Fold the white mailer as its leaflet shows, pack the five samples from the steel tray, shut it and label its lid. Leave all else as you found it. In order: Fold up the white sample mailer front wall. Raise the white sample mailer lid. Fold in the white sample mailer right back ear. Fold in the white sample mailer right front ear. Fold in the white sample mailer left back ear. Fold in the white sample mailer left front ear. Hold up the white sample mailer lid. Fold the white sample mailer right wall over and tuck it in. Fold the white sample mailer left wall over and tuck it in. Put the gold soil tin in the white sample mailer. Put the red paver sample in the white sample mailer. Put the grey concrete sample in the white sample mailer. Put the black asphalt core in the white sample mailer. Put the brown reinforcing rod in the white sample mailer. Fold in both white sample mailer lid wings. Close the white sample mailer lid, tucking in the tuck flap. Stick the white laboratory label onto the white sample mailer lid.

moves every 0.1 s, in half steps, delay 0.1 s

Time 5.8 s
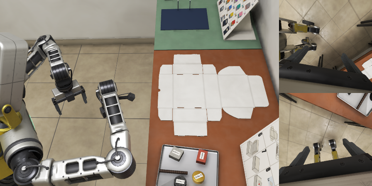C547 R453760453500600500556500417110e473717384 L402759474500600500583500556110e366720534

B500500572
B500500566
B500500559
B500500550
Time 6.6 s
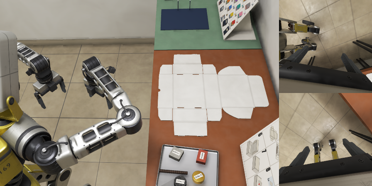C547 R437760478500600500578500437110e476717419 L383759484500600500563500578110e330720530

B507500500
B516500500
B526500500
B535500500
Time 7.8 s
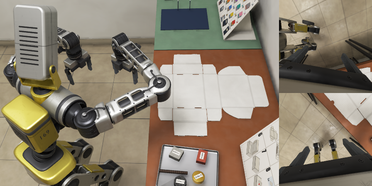C547 R470760518500600500578500437110e512717462 L416759524500600500563500578110e366720574

B569500500
B567500499
B563500500
B559500500
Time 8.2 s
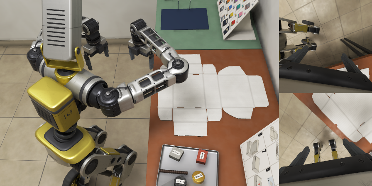C547 R489760542500600500578500437110e530717485 L435759547500600500563500578110e384720597

B554500500
B548500500
B541500500
B533500500
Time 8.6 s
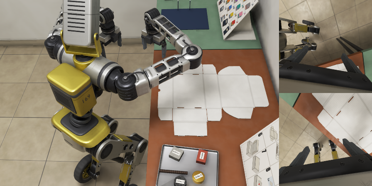C547 R503760560500600500578500437110e544717502 L449760565500600500563500578110e397720614

B524500500
B515500500
B507500500
hold
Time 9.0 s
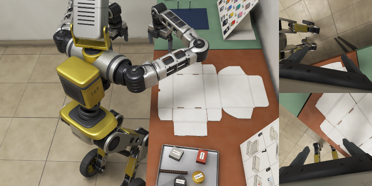C547 R509760567500600500578500437110e548717507 L455759573500600500563500578110e402720619

B500500500
B502500500
B504500500
B505500500
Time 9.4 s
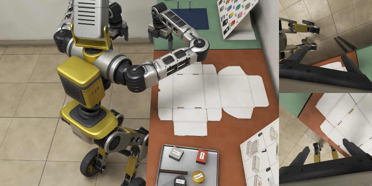C547 R509760567500600500578500437110e549717508 L455759573500600500563500578110e403720620

B505500500
B506500500
B507500500
B507500500
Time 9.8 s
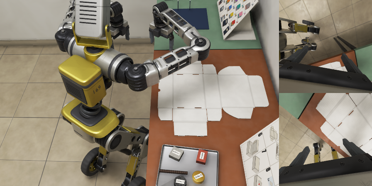C547 R511760569500600500578500437110e550717510 L456759575500600500563500578110e404720622

B508500500
B508500500
B509500500
B510500500
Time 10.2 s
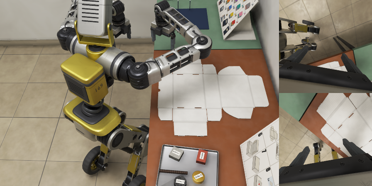C547 R513760572500600500578500437110e552717513 L459759577500600500563500578110e406720625

B510500500
B510500500
B510500500
B511500500
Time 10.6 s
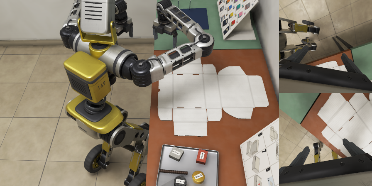C547 R516760575500600500578500437110e555717516 L461759581500600500563500578110e409720628

B511500500
B511500500
B511500500
B510500500
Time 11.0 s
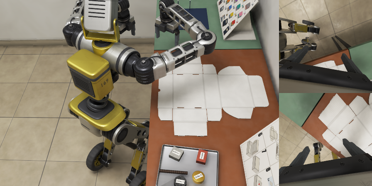C547 R519760579500600500578500437110e558717520 L464759584500600500563500578110e412720632

B510500500
B510500500
B510500500
B509500500
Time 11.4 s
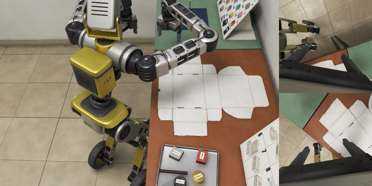C547 R522760582500600500578500437110e561717523 L467759588500600500563500578110e415720635

B508500500
B508500500
B507500500
B506500500
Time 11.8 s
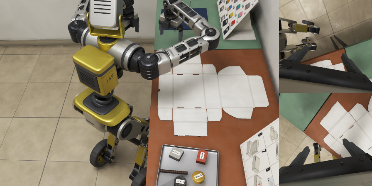C547 R524760585500600500578500437110e563717526 L469759591500600500563500578110e417720638

B506500500
B505500500
B504500500
B503500500
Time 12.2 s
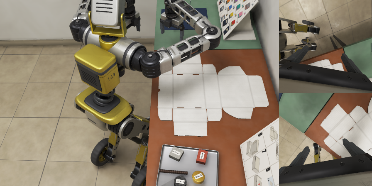C547 R526760587500600500578500437110e565717528 L471759593500600500563500578110e419720640

hold
B501500500
hold
hold
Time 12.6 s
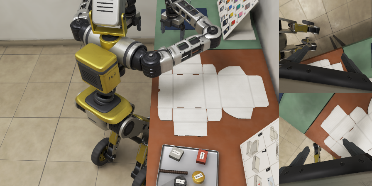C547 R526760587500600500578500437110e565717528 L471759593500600500563500578110e419720640

hold
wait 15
B500500496
B500500488
B500500478
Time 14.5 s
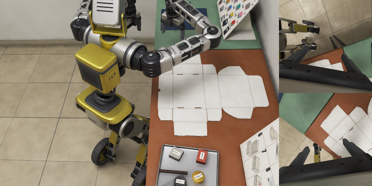C547 R527760586500600500577500436110e565717526 L472759593500600500564500577110e421720640

R501500499 B500500468
B500500459
L501500499 B500500450
B500500443
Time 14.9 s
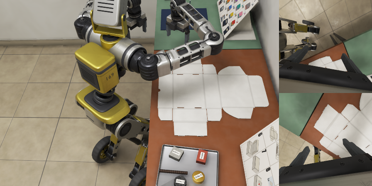C547 R534760576500600500569500427110e565717512 L481759589500600500573500569110e435720643

B500500436
R501500499 B500500430
B500500426
B500500423
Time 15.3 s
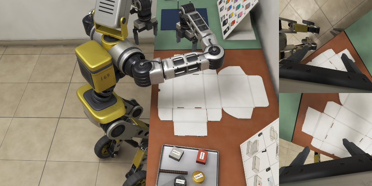C547 R544760557500600500552500415110e560717488 L494759580500600500585500552110e461720642

B500500420
B500500419
B500500420
B500500422
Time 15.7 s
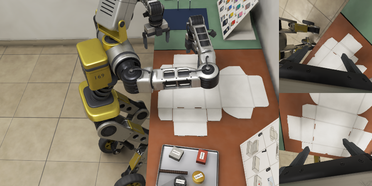C547 R550760529500600500527500404110e549717461 L509759565500600500596500527110e490720635

B500500425
B500500429
B500500435
B500500442
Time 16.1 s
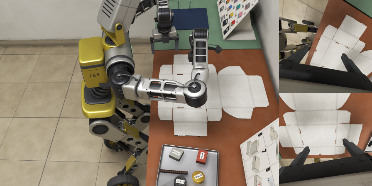C547 R550760510500600500509500400110e534717441 L516759553500600500600500509110e513720624

B500500449
R499500501 B500500457
B500500466
B500500476
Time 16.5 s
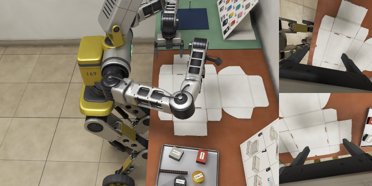C547 R547760496500600500495500400110e522717430 L519759544500600500600500495110e526720614

R501500501 B500500486
L500500503
R500500503
hold
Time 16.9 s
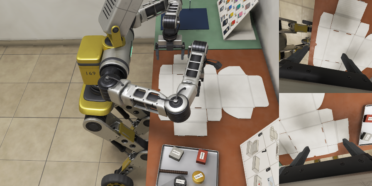C547 R546760494500600500493500400110e520717428 L520759542500600500600500493110e528720612

R500500500
hold
hold
R500526503 L497526500
R501554504 L496554501500500497500
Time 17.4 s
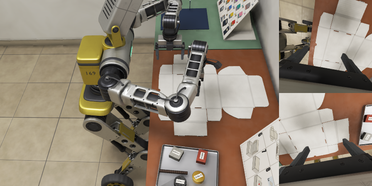C547 R546764494500600500493500400110e520718428 L519763542500600500600500493110e528721612

R501566504 L496566501
R499562504 L496564501500500497500
R499562504 L494562503
R500564506 L494562503499500499500
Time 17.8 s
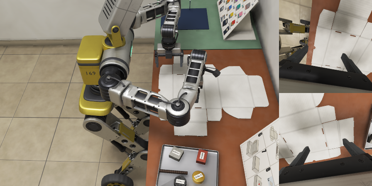C547 R546776495500600500493500400110e520725428 L519776543502600500600498493110e528729613

R500564506 L496564501499500496500
R500564506 L496564501
R500562506 L494562500
R499560507 L496560501500500497500
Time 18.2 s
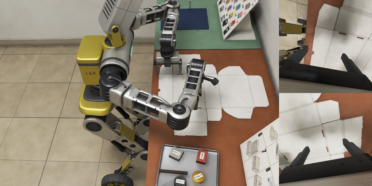C547 R546791497500600500493500400110e520732429 L517791543504600500600496493110e526737614

R500550506 L496552501
R500540503 L497540500499500499500
R501530501 L500528500
R500524500 L500524500
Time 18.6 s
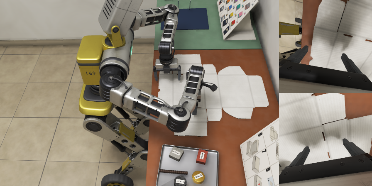C547 R546800497500600500493500400110e520737431 L517800543505600499600495493110e524743615

R500520500 L500522500
R500520500 L499520499
R500512500
L500502500
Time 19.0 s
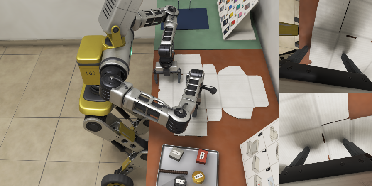C547 R546803497500600500493500400110e520739431 L517803543505600499600495493110e524745615

L500500500
hold
R500500500
R500506500
R500512500
R500514500
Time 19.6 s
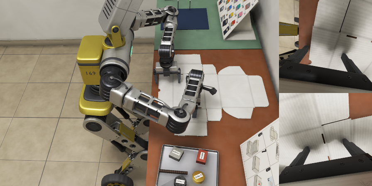C547 R546804497500600500493500400110e520739431 L517803543505600499600495493110e524745615

R500516500
R500518500
hold
hold
hold
R500516500
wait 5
L503502500
hold
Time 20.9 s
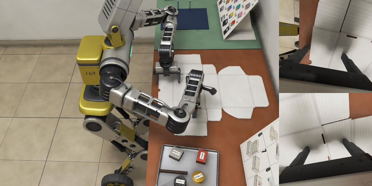C547 R546804497500600500493500400110e520739431 L517803543505600499600495493110e524745615

hold
L501502501
hold
L503504500
hold
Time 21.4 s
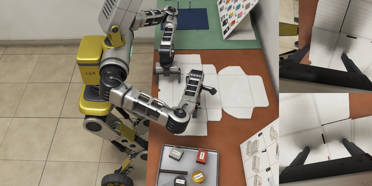C547 R546804497500600500493500400110e520739431 L517803543505600499600495493110e523745615

hold
L501502501
hold
L503502500
hold
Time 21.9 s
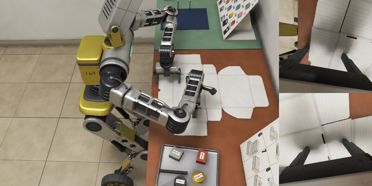C547 R546804497500600500493500400110e520739431 L517804543505600499600495493110e523745615

hold
hold
hold
L500500500
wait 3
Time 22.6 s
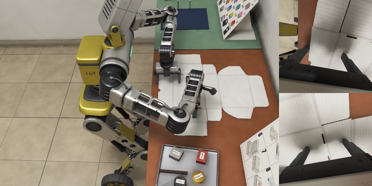C547 R546804497500600500493500400110e520739431 L517804543505600499600495493110e523745615

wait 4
L504502499
L507502499
L508502500
L508502500
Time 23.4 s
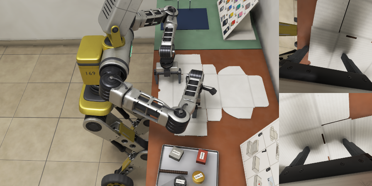C547 R546804497500600500493500400110e520739431 L518804543505600499600495493110e523745615

L508502500
L508502497
R500518500
L507500499
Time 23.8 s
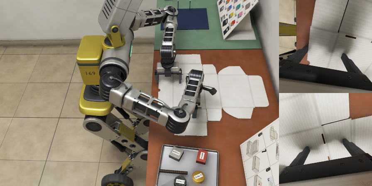C547 R546804497500600500493500400110e520739431 L518804543504600500600496493110e523745615

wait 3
L506498497
L506496497
L507492499
L507490499
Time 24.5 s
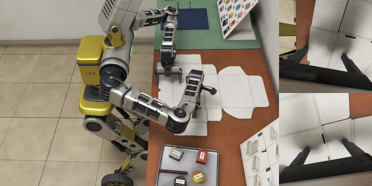C547 R546804497500600500493500400110e520739431 L519803543504600500600496492110e524744615

L507488499
L506488497
L507486499
L506486500
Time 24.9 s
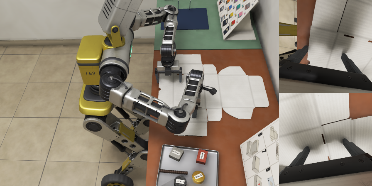C547 R547804497500600500492500400110e520739431 L519801543505600499600495493110e524743615

L504486499
L504486499
L504486499
L506488500
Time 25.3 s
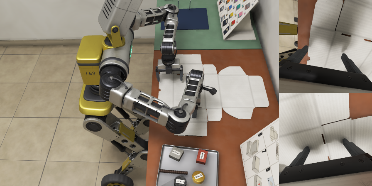C547 R547804497500600500492500400110e520739431 L520798543505600499600495493110e524741615

L508486500
L510486501
hold
L503498500
